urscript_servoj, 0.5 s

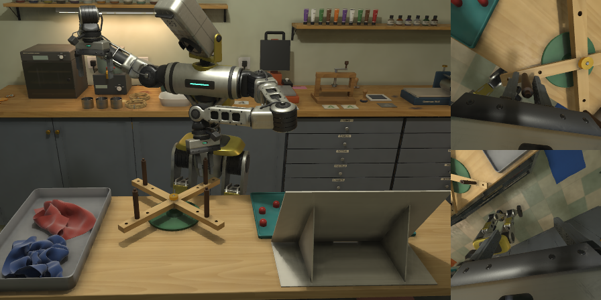R joints 15 112 26 115 -49 114 -143, 251 -353 408, 0 0 -100, 0 -100 0, 110. L joints 85 29 -95 127 -108 97 -44, 337 94 115, 19 15 -97, 62 -78 0, 29. Torso joints 472. Base. Camera 1553 485 761, -88 -23 -40, -26 97 1
servoj([0.2620, 1.9561, 0.4588, 2.0109, -0.8566, 1.9973, -2.5001]) # right
rq_move(0) # right
servoj([1.4771, 0.5070, -1.6664, 2.2107, -1.8916, 1.6883, -0.7657]) # left
rq_move(188) # left
set_torso([0.472])
set_base([0.000, 0.000, 0.0000])

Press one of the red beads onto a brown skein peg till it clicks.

servoj([1.5320, 0.5092, -1.6045, 2.2244, -1.8009, 1.7308, -0.7693]) # left
rq_move(190) # left
set_base([0.000, 0.000, -0.0001])
